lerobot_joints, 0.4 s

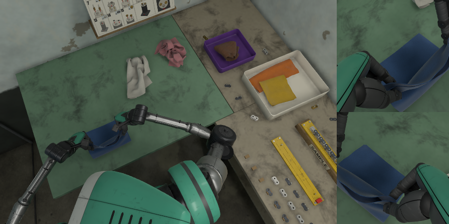R joints 36 46 -46 117 53 -72 44, 421 -82 916, -27 25 -93, 94 28 -20, 0, tips 15 37 125, 16 53 126, 6 45 63, -10 43 56, -22 42 51. L joints 42 47 -54 118 52 -70 49, 417 66 917, -27 -25 -93, -94 28 20, 0, tips 14 -39 126, 16 -53 126, 6 -45 63, -10 -43 56, -22 -42 51. Torso joints 312. Base. Camera -13 -105 2042, 35 -17 -92, -44 -90 0
{"right_j1.pos": 36.3, "right_j2.pos": 45.8, "right_j3.pos": -46.4, "right_j4.pos": 117.2, "right_j5.pos": 52.6, "right_j6.pos": -72.1, "right_j7.pos": 43.7, "right_grip.pos": 0, "right_thumb_x.pos": 15.2, "right_thumb_y.pos": 37.2, "right_thumb_z.pos": 125.5, "right_index_x.pos": 16.4, "right_index_y.pos": 52.8, "right_index_z.pos": 126.0, "right_middle_x.pos": 6.3, "right_middle_y.pos": 44.9, "right_middle_z.pos": 62.7, "right_ring_x.pos": -9.7, "right_ring_y.pos": 43.2, "right_ring_z.pos": 55.8, "right_little_x.pos": -21.9, "right_little_y.pos": 41.6, "right_little_z.pos": 50.6, "left_j1.pos": 42.1, "left_j2.pos": 46.7, "left_j3.pos": -53.8, "left_j4.pos": 117.8, "left_j5.pos": 52.4, "left_j6.pos": -70.0, "left_j7.pos": 49.3, "left_grip.pos": 0, "left_thumb_x.pos": 14.2, "left_thumb_y.pos": -38.5, "left_thumb_z.pos": 125.7, "left_index_x.pos": 16.4, "left_index_y.pos": -53.0, "left_index_z.pos": 126.1, "left_middle_x.pos": 6.4, "left_middle_y.pos": -44.7, "left_middle_z.pos": 62.7, "left_ring_x.pos": -10.1, "left_ring_y.pos": -43.4, "left_ring_z.pos": 56.0, "left_little_x.pos": -22.2, "left_little_y.pos": -41.9, "left_little_z.pos": 51.0, "t1.pos": 311.8, "forward.pos": 0.0, "left.pos": 0.0, "turn_left.pos": 0.0}

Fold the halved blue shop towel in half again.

{"right_j1.pos": 45.3, "right_j2.pos": 35.7, "right_j3.pos": -48.7, "right_j4.pos": 99.8, "right_j5.pos": 58.0, "right_j6.pos": -83.3, "right_j7.pos": 43.1, "right_grip.pos": 0, "right_thumb_x.pos": 16.3, "right_thumb_y.pos": 53.1, "right_thumb_z.pos": 119.9, "right_index_x.pos": 19.0, "right_index_y.pos": 37.6, "right_index_z.pos": 120.4, "right_middle_x.pos": 6.3, "right_middle_y.pos": 44.1, "right_middle_z.pos": 63.3, "right_ring_x.pos": -10.2, "right_ring_y.pos": 42.8, "right_ring_z.pos": 55.8, "right_little_x.pos": -21.2, "right_little_y.pos": 40.8, "right_little_z.pos": 51.3, "left_j1.pos": 50.2, "left_j2.pos": 37.2, "left_j3.pos": -56.3, "left_j4.pos": 100.4, "left_j5.pos": 60.8, "left_j6.pos": -79.8, "left_j7.pos": 47.4, "left_grip.pos": 0, "left_thumb_x.pos": 16.5, "left_thumb_y.pos": -56.0, "left_thumb_z.pos": 119.8, "left_index_x.pos": 19.0, "left_index_y.pos": -36.3, "left_index_z.pos": 119.6, "left_middle_x.pos": 6.4, "left_middle_y.pos": -44.7, "left_middle_z.pos": 63.3, "left_ring_x.pos": -10.3, "left_ring_y.pos": -42.8, "left_ring_z.pos": 56.6, "left_little_x.pos": -21.8, "left_little_y.pos": -41.9, "left_little_z.pos": 51.0, "t1.pos": 311.0, "forward.pos": 0.0, "left.pos": 0.0, "turn_left.pos": 0.0}
